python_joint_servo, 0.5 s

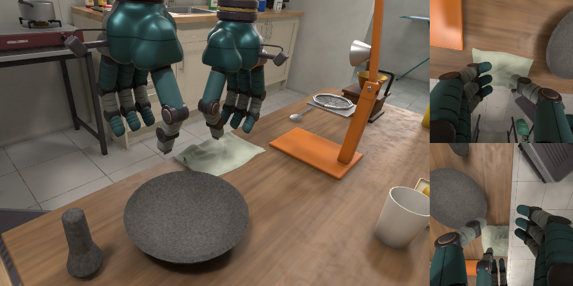R joints 3 52 19 88 -44 54 -95, 749 -72 129, 0 1 -100, -71 70 1, 78, tips 0 -55 232, 37 52 235, 0 51 234, -37 52 235. L joints -14 75 -19 42 1 66 62, 918 41 96, 1 -5 -100, -59 -80 4, 49, tips 0 40 232, 37 -37 235, 0 -38 235, -37 -38 235. Torso joints 80. Camera 863 -561 399, 4 86 -52, 100 -1 7
right.servo_j([0.057, 0.916, 0.334, 1.533, -0.772, 0.941, -1.665])
right.gripper.move(0.078)
right.move_thumb(0.000, -0.055, 0.232)
right.move_index(0.037, 0.052, 0.235)
right.move_middle(0.000, 0.051, 0.234)
right.move_ring(-0.037, 0.052, 0.235)
left.servo_j([-0.247, 1.317, -0.326, 0.729, 0.020, 1.144, 1.082])
left.gripper.move(0.049)
left.move_thumb(0.000, 0.040, 0.232)
left.move_index(0.037, -0.037, 0.235)
left.move_middle(0.000, -0.038, 0.235)
left.move_ring(-0.037, -0.038, 0.235)
torso.move(0.080)

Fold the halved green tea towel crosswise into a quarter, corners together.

right.servo_j([0.058, 0.915, 0.334, 1.534, -0.773, 0.940, -1.665])
right.move_index(0.037, 0.052, 0.234)
right.move_middle(0.000, 0.052, 0.234)
right.move_ring(-0.037, 0.051, 0.234)
left.servo_j([-0.263, 1.328, -0.327, 0.739, -0.028, 1.146, 0.967])
left.move_index(0.037, -0.038, 0.235)
